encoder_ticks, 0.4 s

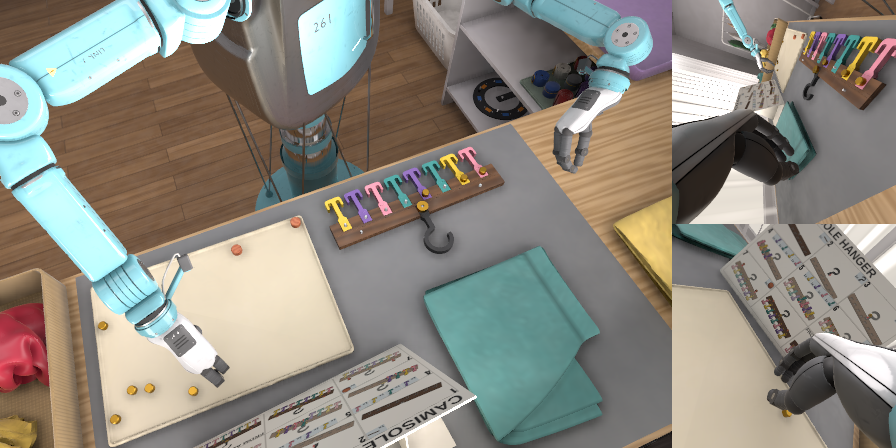R joints 64 101 -101 94 98 -9 -4, 334 -603 65, 1 0 -100, 99 -15 1, 21, tips 15 29 124, 24 65 125, 7 65 126. L joints 65 15 -39 49 86 -73 -107, 634 97 147, 44 -25 -86, 34 94 -10, 10, tips 15 -34 124, 21 -59 125, 4 -59 125. Torso joints 322. Base. Camera 651 -587 880, -34 35 -87, 77 63 -5
2771,3196,893,3118,3159,1951,2006,21,15,29,124,24,65,125,7,65,126,2785,2220,1610,2605,3029,1215,832,10,15,-34,124,21,-59,125,4,-59,125,322,0,0,2048

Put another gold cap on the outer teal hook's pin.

2814,3175,836,3033,3300,1953,1910,21,16,29,124,23,65,125,7,65,126,2786,2220,1610,2605,3029,1215,832,10,15,-34,124,21,-59,125,4,-59,125,322,0,0,2048
